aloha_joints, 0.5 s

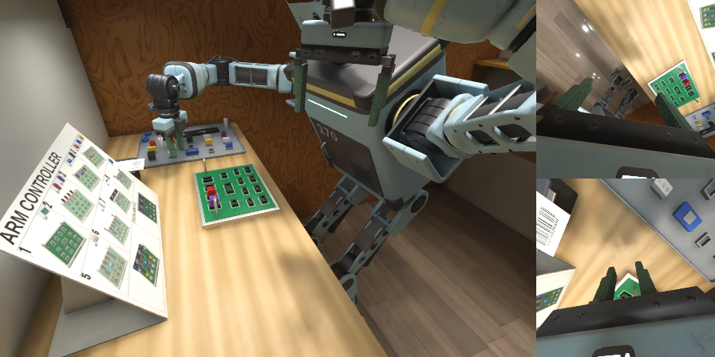R joints 123 50 -90 95 -88 93 -88, 547 -291 896, -1 0 -100, -74 -68 1, 34. L joints 162 52 -85 114 -49 112 -78, 354 241 1160, 0 0 -100, 52 -86 0, 110. Torso joints 351. Base. Camera 630 556 1293, -38 -75 -54, -89 45 0
[2.833, 0.911, -1.482, 1.986, -0.856, 1.953, -1.357, 1.00, 2.151, 0.869, -1.562, 1.656, -1.538, 1.617, -1.527, 0.31, 0.351, 0.000, 0.000, 0.000]

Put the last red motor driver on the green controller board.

[2.839, 0.908, -1.479, 1.980, -0.852, 1.959, -1.357, 1.00, 2.180, 0.972, -1.592, 1.424, -1.546, 1.617, -1.498, 0.34, 0.349, 0.000, 0.000, 0.000]
